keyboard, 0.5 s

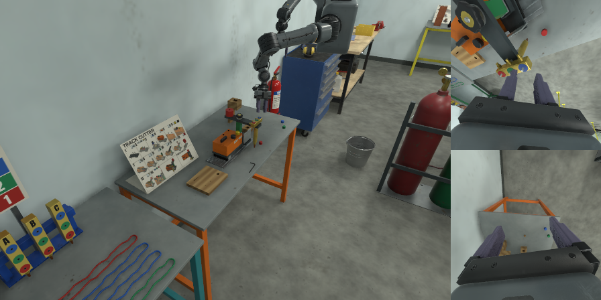R 399 655 2213, 0 100 0, 95 0 -31, 94. L 215 819 1610, -5 93 -37, 94 17 29, 36. Base. Camera 1079, -1 57 82, 100 1 0

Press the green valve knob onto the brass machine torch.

L> d11 f15 w15 k4 e40 l8
